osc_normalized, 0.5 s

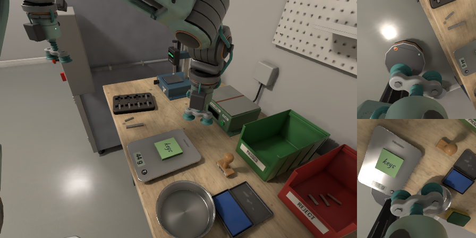R 454 -460 205, 0 0 -100, 0 -100 0, 40. L 457 -46 290, 0 0 -100, 0 -100 0, 40. Camera 84 -516 501, 75 22 -63, 32 -95 5

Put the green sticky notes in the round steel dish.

[0.130, 0.366, -0.389, 0.000, 0.000, 0.000, -1.00, 0.000, 0.000, 0.000, 0.000, 0.000, 0.000, -1.00]
